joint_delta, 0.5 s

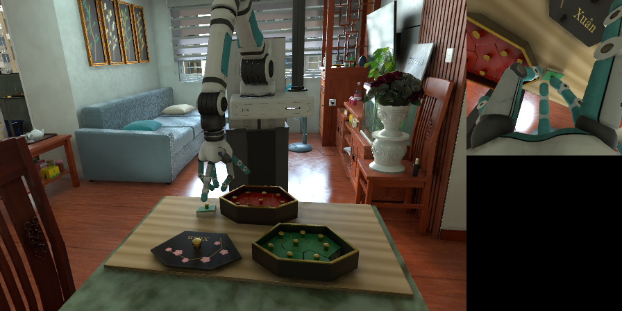R joints 19 33 120 1 27 102, 482 -142 133, 0 1 -100, -53 -85 -1, 21, tips 0 -18 147, 113 -37 129, 11 15 147, -11 15 147, -113 -37 129. Torso joints 719. Base. Camera 1360 -49 514, -95 -5 -31, -3 100 -5

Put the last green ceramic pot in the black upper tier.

R578480545495477391499t500501500i500500500m500500500r500500500l500500500 B500500500
